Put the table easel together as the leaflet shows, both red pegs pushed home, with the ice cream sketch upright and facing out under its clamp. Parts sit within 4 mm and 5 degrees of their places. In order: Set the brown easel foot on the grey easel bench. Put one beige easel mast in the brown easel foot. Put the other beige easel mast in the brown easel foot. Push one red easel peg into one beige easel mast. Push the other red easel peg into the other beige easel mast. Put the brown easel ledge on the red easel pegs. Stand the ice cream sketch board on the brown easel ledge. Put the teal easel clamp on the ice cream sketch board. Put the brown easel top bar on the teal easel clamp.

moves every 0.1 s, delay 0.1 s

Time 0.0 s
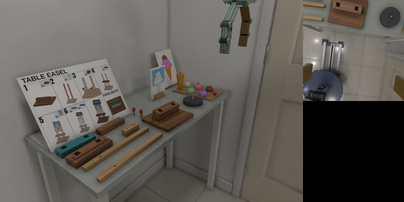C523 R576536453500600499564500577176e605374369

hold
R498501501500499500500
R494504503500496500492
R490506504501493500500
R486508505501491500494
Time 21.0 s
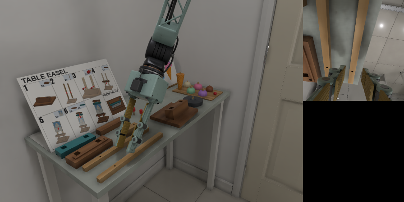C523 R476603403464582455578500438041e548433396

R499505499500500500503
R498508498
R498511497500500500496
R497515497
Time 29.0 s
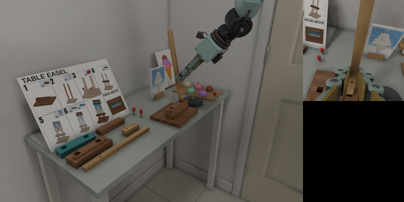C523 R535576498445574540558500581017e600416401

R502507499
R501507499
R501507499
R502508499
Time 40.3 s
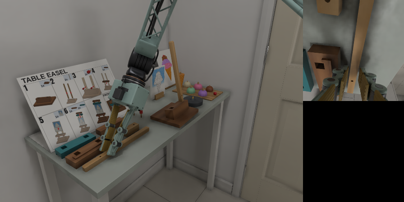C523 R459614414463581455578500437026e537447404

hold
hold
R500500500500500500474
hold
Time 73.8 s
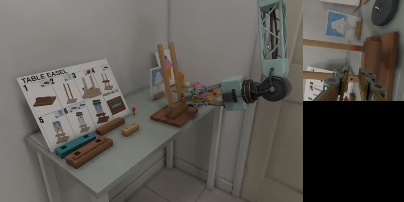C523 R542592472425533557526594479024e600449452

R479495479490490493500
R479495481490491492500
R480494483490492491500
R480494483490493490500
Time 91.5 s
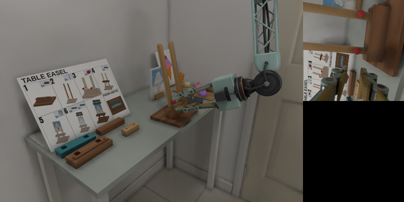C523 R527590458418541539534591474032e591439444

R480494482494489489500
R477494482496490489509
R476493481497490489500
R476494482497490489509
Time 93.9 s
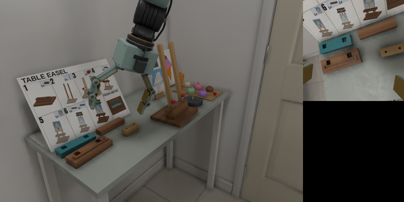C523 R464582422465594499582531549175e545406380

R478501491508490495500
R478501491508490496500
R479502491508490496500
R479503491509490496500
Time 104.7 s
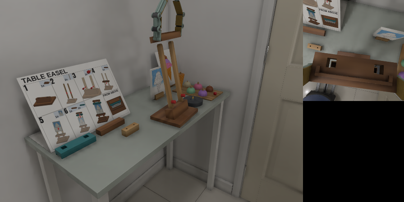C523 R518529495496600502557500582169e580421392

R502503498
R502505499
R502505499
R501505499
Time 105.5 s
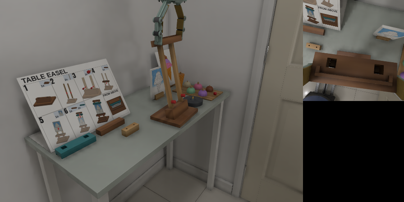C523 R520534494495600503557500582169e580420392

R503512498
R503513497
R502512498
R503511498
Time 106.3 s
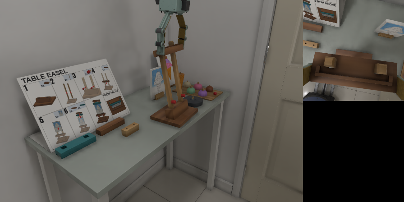C523 R522544493495600503557500582169e581420393

hold
hold
R500502499
R501505499
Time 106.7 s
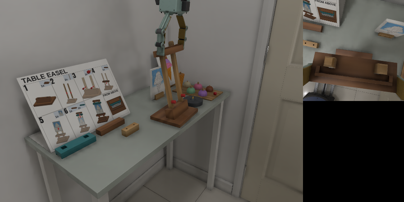C523 R522544493495600503557500582169e581420393

R502509499
R503511499
R503515498
R503517498
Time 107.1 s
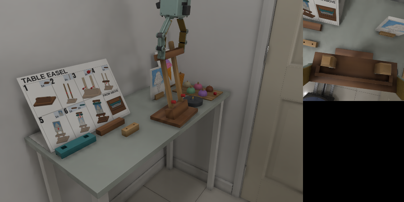C523 R523548492495600503557500582169e581421393

R503519498
R504518497
R503518497
R503517497501501501500
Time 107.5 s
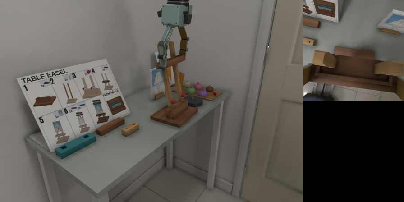C523 R524557491495600503557500582169e580422395

R503518497
R504517498
R504518498
R503518498
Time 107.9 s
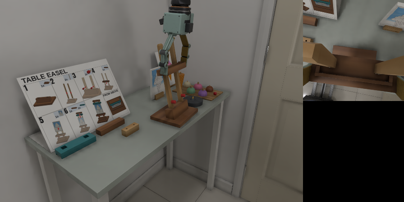C523 R525565490494600504558500582169e580423396

R503519498
R504518498
R504518498
R504518497
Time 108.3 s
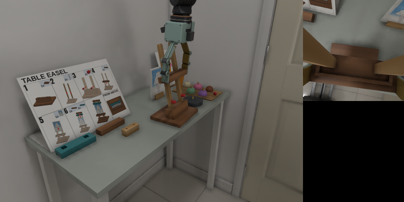C523 R527574489494600504558500582169e579425399

R504518498
R504518498
R504519497
R503519497
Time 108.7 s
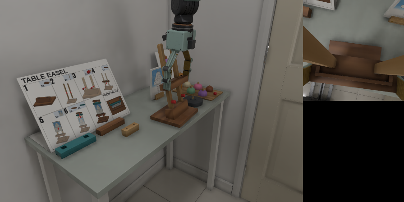C523 R529582488494600504558500582169e578427402

R503515498
R503512498
R502508498
R501506499
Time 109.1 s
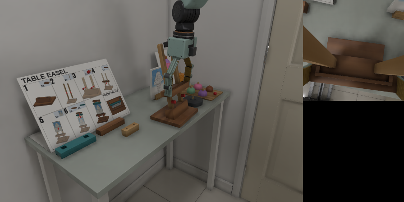C523 R530588487494600504558500582169e577429403

hold
hold
hold
hold
R500501499
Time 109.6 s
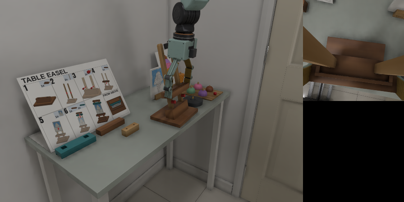C523 R530589487494600504558500582169e577429404

R500502499
R501504499
R502505499
R501506499
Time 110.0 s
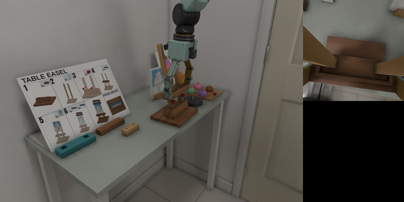C523 R530590487494600504558500582169e577429404

R501505499
R501505499500500499500
R501505499
R500505499
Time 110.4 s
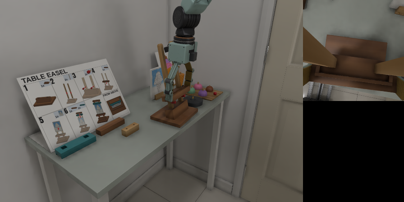C523 R531593486495600504558500582169e577430405

R500503499
R500501500
hold
hold
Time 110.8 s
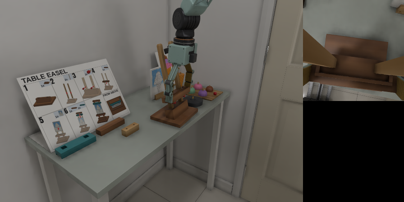C523 R531594486495600504558500582169e576431406

hold
R500501500500500500515
hold
hold
hold
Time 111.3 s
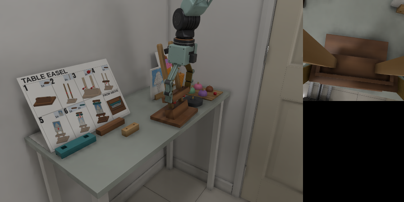C523 R531594486495600504558500582176e576431406

hold
hold
R500498500
R500493500e500494500
R500487500e500487500
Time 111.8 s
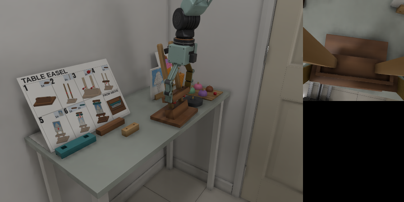C523 R531593486495600504558500582176e576430405

R500480500e500481500
R500476500e501478499
R500474500e501477499
R500476500e500478499
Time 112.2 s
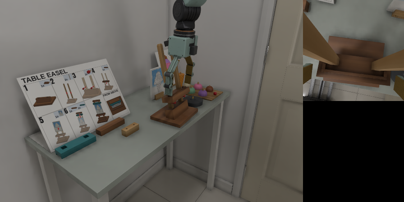C523 R531584486495600504558500582176e576423405

R500479500e500480500
R500481500e500481501
R500481500e500481501
R500481500e500481501
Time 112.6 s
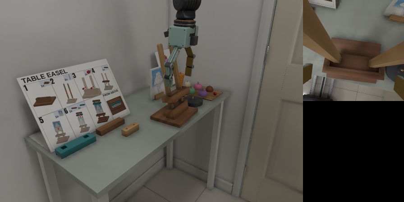C523 R531575486495600504558500582176e577414405

R500481500e500481501
R500480500e500480500
R500480500e500480501
R500480499e500480501
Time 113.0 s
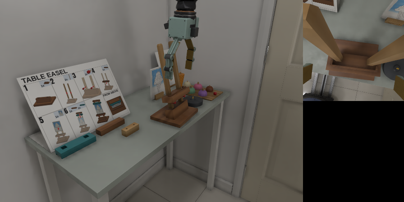C523 R531567486495600504558500582176e577405405

R500481500e499480501
R500485500e498482503
R500492500
hold
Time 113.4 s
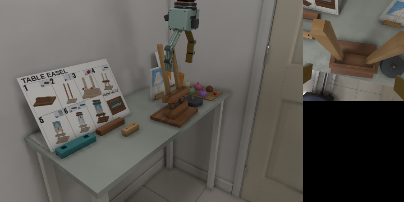C523 R531559486495600504558500582176e576397405

hold
hold
hold
hold
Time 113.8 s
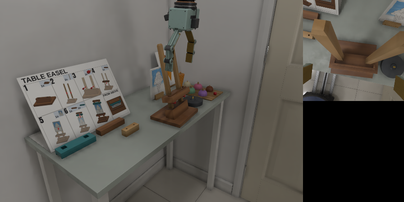C523 R531559486495600504558500582176e576396405

R506498500499502499478
R513497501499505499460
R521496502499508499460
R527495502498511498460
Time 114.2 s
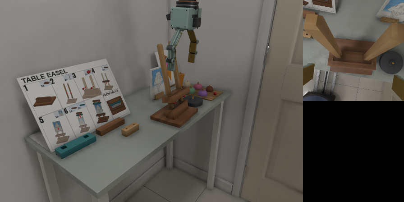C523 R534559486496600503562500579163e577396405

R532494504497515498460
R535494507497517498460
R532495511498518498460
R526496514499518498460
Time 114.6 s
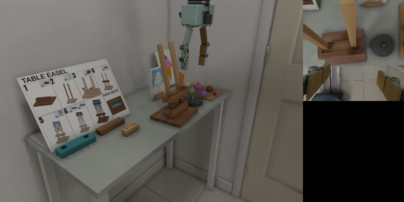C523 R550556489498600500580501560098e586394407

R521496517499518498460
R519496519499518498460
R516497520500518498467
R514498520500518499500
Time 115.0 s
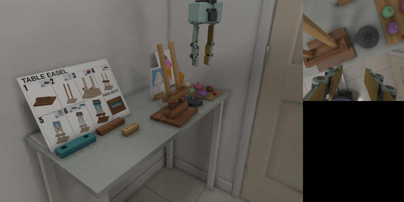C523 R558554497500600499594501535040e590396411

R513498520501518499500
R512498520501518499500
R508498521501518500500
R506499522501518500500
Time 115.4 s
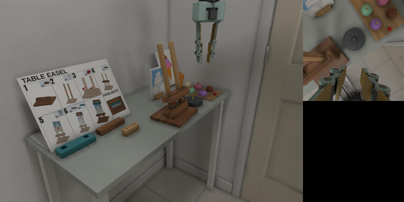C523 R563553506499600499600501508036e592399416

R501500522501518499500
R496500522501518499500
R490500523500518500500
R485501524501518500500
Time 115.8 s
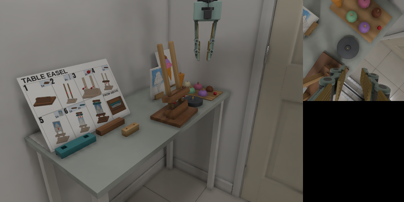C523 R562553515500600499599500484036e592403420

R479500525501518500500
R474500525501518500500
R471500527501518500500
R468501527501517500500
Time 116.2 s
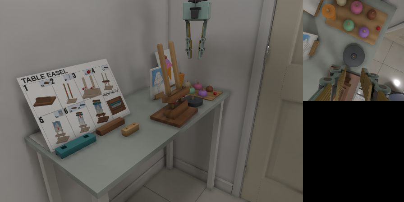C523 R551553527500600498589499454036e585414429

R466501526502515500500
R463502525502512501500
R461502523502509501500
R460503522501506501500
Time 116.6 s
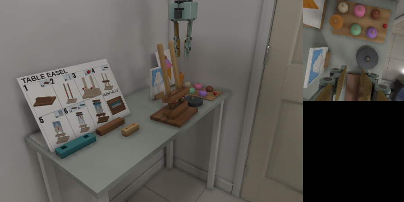C523 R538553537500600498579499439036e578423435

R459504519
R460505517502500501500
R461506515
R463507513
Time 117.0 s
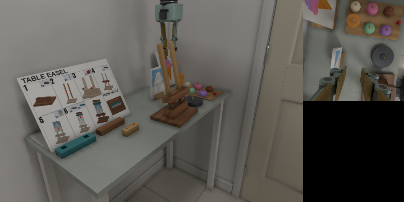C523 R521554545500600498577499436036e568438441

R471512512
R479517510
R487518507
R493515505
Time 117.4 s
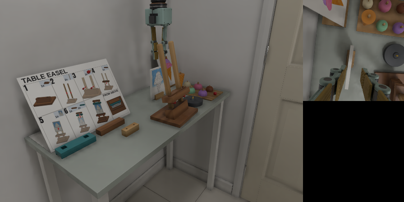C523 R509561550501600499577499436036e560453447

R496510504
R498507502
R499504501
hold
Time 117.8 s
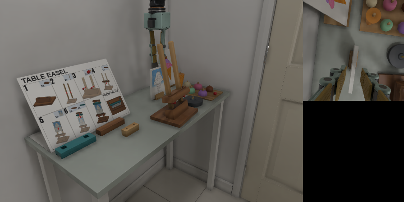C523 R508564551500600499577500436036e559455447

hold
hold
R500502500
R500505500500500500503
